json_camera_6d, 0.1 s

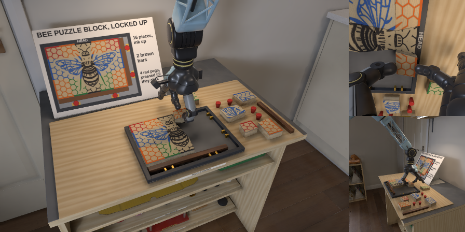R 23 -11 894, -1 78 62, -40 -58 71, 35, tips 0 -32 158, 30 112 167, 0 27 160, -30 114 166. Camera 591, 1 -79 -62
{"arm": {"position": [0.023, -0.011, 0.894], "rotation": [-0.915, 0.242, -0.322, -0.403, -0.576, 0.712], "gripper": 0.035, "thumb": [0.000, -0.032, 0.158], "index": [0.030, 0.112, 0.167], "middle": [0.000, 0.027, 0.160], "ring": [-0.030, 0.114, 0.166]}}

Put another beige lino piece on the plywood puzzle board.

{"arm": {"position": [0.019, -0.030, 0.878], "rotation": [-0.920, 0.234, -0.313, -0.391, -0.579, 0.715], "gripper": 0.021, "thumb": [0.000, -0.023, 0.155], "index": [0.030, 0.110, 0.168], "middle": [0.000, 0.015, 0.155], "ring": [-0.030, 0.112, 0.167]}}
